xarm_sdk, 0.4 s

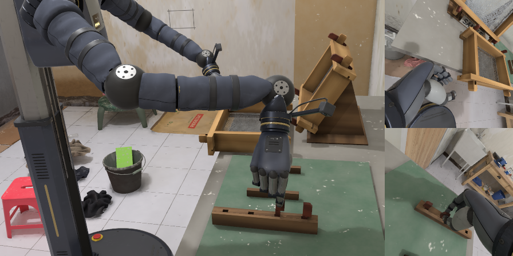R 581 -522 899, -1 0 -100, -21 -98 0, 0, tips 15 36 123, 16 55 124, 7 45 64, -10 42 58, -22 41 52. L 469 197 844, -24 -90 -37, -86 3 50, 24, tips 15 -27 124, 21 -67 125, 4 -66 125, -13 -67 122, -28 -69 109. Camera 472 -1287 1413, -7 91 -41, 100 4 -8
right.set_servo_cartesian([580.9, -521.9, 899.3, -180.0, 0.4, -12.2])
right.set_gripper_position(0)
right.move_thumb(15.5, 35.9, 123.2)
right.move_index(16.3, 55.2, 124.3)
right.move_middle(6.7, 45.0, 64.2)
right.move_ring(-10.4, 42.0, 57.6)
right.move_little(-21.7, 41.4, 52.2)
left.set_servo_cartesian([469.2, 197.0, 844.2, 126.3, -51.5, -45.0])
left.set_gripper_position(214)
left.move_thumb(14.9, -27.3, 124.0)
left.move_index(20.7, -66.8, 125.4)
left.move_middle(4.4, -66.3, 125.2)
left.move_ring(-12.6, -67.0, 121.6)
left.move_little(-27.5, -69.2, 108.9)

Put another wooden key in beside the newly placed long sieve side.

right.set_servo_cartesian([580.2, -521.3, 915.2, -179.9, 0.4, -12.2])
right.move_thumb(16.2, 39.9, 122.2)
right.move_index(17.2, 51.8, 123.5)
right.move_middle(6.6, 45.0, 64.0)
right.move_ring(-10.5, 42.0, 57.6)
right.move_little(-21.3, 41.0, 52.3)
left.set_servo_cartesian([469.1, 197.2, 844.2, 126.3, -51.5, -45.0])
left.set_gripper_position(215)
left.move_thumb(15.0, -27.1, 124.1)
left.move_index(20.7, -66.7, 125.4)
left.move_middle(4.4, -66.5, 125.2)
left.move_ring(-12.6, -67.4, 121.6)
left.move_little(-27.6, -69.4, 108.9)
